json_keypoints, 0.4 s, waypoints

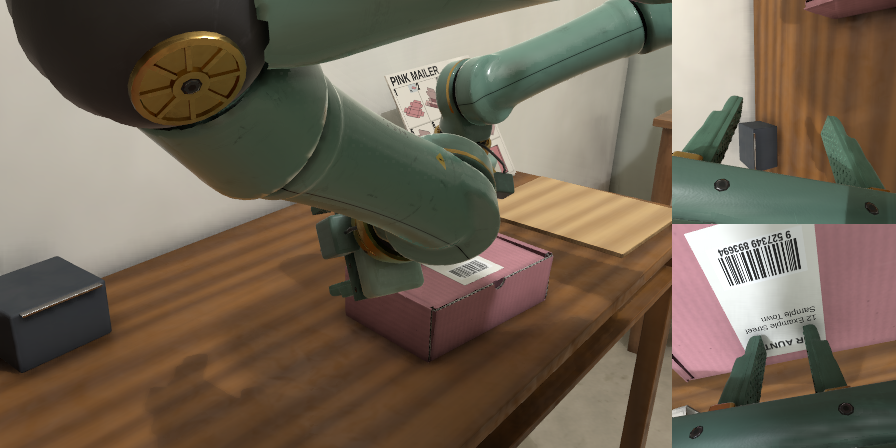R 498 99 91, 25 5 -97, -20 98 0, 34. L 361 321 181, 85 -6 -52, -52 3 -85, 70. Base. Camera -187 619 463, 81 -44 -38, -48 -88 0
{"right": {"points": [468.2, 93.0, 207.1, 503.0, 72.6, 91.0, 492.4, 125.5, 91.0]}, "left": {"points": [259.2, 327.9, 243.4, 338.1, 322.7, 142.5, 384.8, 319.7, 219.2]}, "base": [0.0, 0.0, 0.000]}

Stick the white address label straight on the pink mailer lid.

{"right": {"points": [439.3, 87.4, 202.4, 474.1, 66.8, 86.2, 463.4, 119.7, 86.2]}, "left": {"points": [259.1, 327.9, 243.7, 337.9, 322.8, 142.8, 384.7, 319.8, 219.6]}, "base": [-0.2, 0.0, 0.000]}
